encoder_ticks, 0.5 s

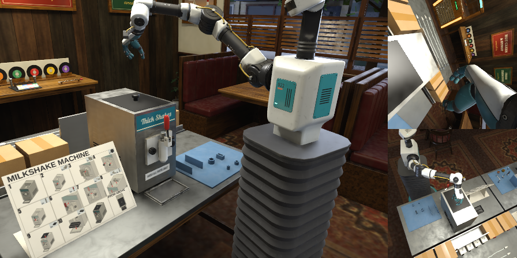R joints -16 130 58 -90 81 -152, 358 -670 581, -45 -22 -87, 48 -88 -3, 55, tips 15 12 124, 23 82 125, 6 82 125, -10 40 66, -22 39 60. Torso joints 456. Base. Camera 870 650 759, -51 -78 -36, -85 53 3
1865,3530,2705,1022,2972,314,55,15,12,124,23,82,125,6,82,125,-10,40,66,-22,39,60,456,0,0,2048

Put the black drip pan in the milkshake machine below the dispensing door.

1864,3529,2704,1022,2971,314,55,15,12,125,23,82,125,6,82,125,-10,40,66,-21,39,60,456,112,36,2013
